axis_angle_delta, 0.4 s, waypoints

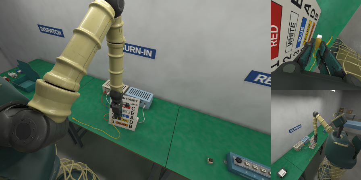R 440 -384 177, -1 -1 -100, -99 12 1, 15. Base. Camera -126 -536 945, 76 4 -65, 10 -99 5

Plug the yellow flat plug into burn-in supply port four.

position: 5.4 14.4 0.2; rotation: 0.05 -0.04 1.00 9.2; gripper: 0.0
base: 0.0 0.0 0.0
